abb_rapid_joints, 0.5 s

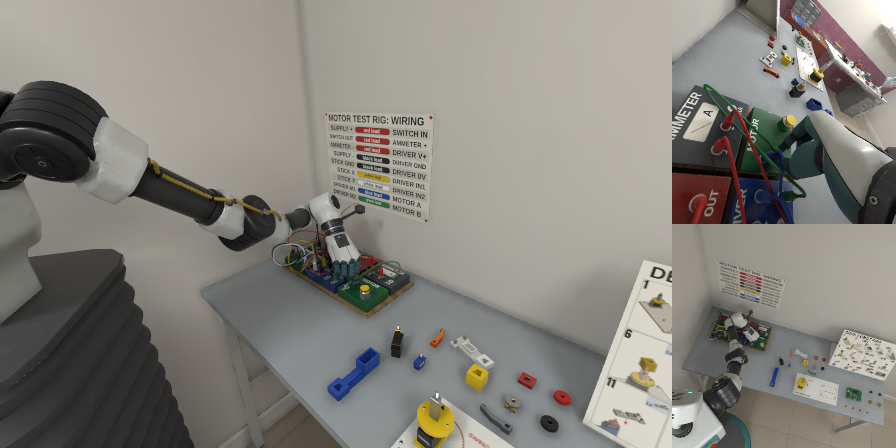R joints 31 33 38 2 -105 139, 309 -606 57, -4 -3 -100, -97 -25 4, 1, tips 14 35 125, 16 57 127, 6 45 63, -10 42 56, -22 42 51. Torso joints 452. Base. Camera -463 -476 580, 91 -11 -41, -15 -99 -7
MoveAbsJ [31.2,33.1,38.2,2.3,-105.4,139.0], vmax, fine, tool0;
g_MoveTo 0.7;
Set_thumb [14.4,35.1,125.2];
Set_index [15.8,56.5,126.6];
Set_middle [6.5,45.1,62.6];
Set_ring [-10.0,42.0,56.1];
Set_little [-21.9,41.8,50.5];
Set_torso [452.0];
Set_base [0.0,0.0,0.0];

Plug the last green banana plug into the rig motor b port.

MoveAbsJ [15.2,29.7,60.4,-11.5,-106.2,146.8], vmax, fine, tool0;
g_MoveTo 0.0;
Set_thumb [15.6,46.4,121.9];
Set_index [17.6,45.0,122.8];
Set_middle [6.4,45.2,62.5];
Set_ring [-10.5,41.6,56.8];
Set_little [-21.5,41.8,50.4];
Set_base [0.1,-0.1,0.0];
